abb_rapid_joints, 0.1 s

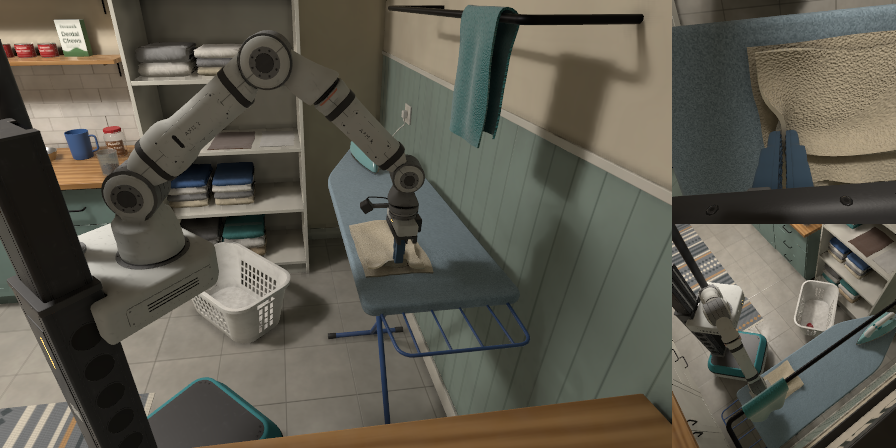R joints 50 44 91 2 45 -6, 439 -452 918, 1 2 -100, 71 70 2, 3. Torso joints 547. Camera -325 -847 1481, 69 53 -48, 61 -79 0
MoveAbsJ [50.5,44.1,91.4,1.8,45.0,-6.3], vmax, fine, tool0;
g_MoveTo 3.5;
Set_torso [546.6];

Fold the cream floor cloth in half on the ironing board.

MoveAbsJ [56.3,46.1,89.5,20.8,49.7,-25.2], vmax, fine, tool0;
g_MoveTo 4.7;
